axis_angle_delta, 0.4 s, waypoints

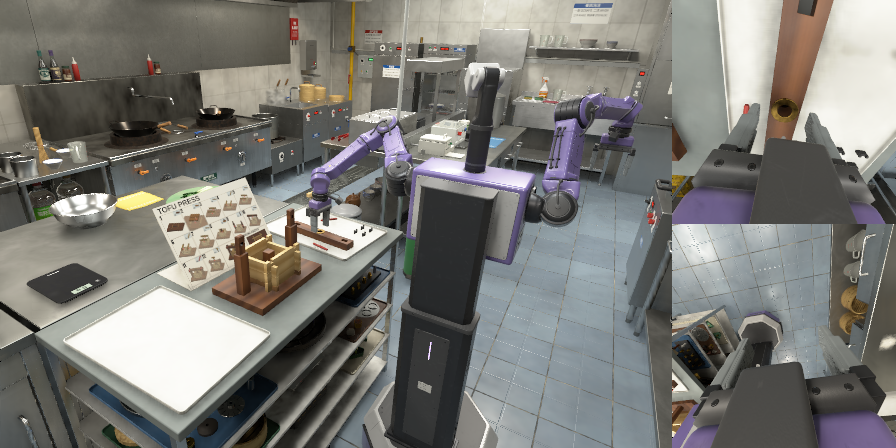R 528 -363 378, 0 0 -100, 0 -100 0, 94. L 119 607 62, -1 0 -100, 99 -10 -1, 66. Base. Camera -1225 -269 805, 78 46 -42, 52 -86 2

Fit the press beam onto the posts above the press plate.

right position: 0.0 0.0 0.0
left position: 0.2 -0.1 -3.5
base: 0.0 0.0 0.0
